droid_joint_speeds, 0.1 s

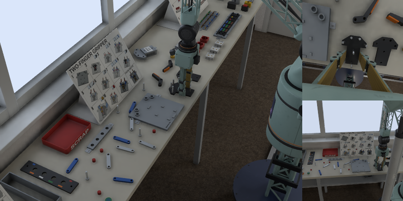R joints -5 47 133 -5 0 8, 579 45 826, 0 0 -100, 3 -100 0, 55. Torso joints 192. Base. Camera -1 1554 2105, 35 -68 -65, -89 -46 0

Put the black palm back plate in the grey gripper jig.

[0.00, -0.12, 0.02, 0.10, 0.09, -0.10, 0.74, 0.000, 0.000, 0.000, 0.00]
